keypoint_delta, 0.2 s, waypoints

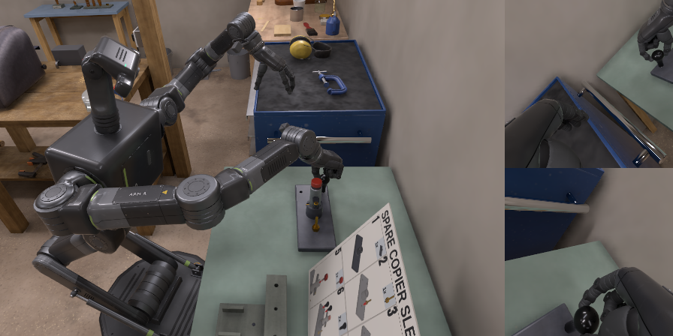R 178 725 806, 1 100 1, 90 -1 44, 10, tips 6 30 124, 24 66 125, 6 45 69, -10 42 62, -22 40 57. L 39 559 1093, 0 100 0, -95 0 30, 96, tips 15 12 123, 21 -106 124, 4 -106 125, -13 -107 122, -28 -104 102. Base. Camera 1617, -4 64 77, 100 6 0

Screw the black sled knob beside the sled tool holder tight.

R499499500510499505491499496t512516495i493484495m500500499r500500499l500500500 L499500500501500500501499500 B500500500
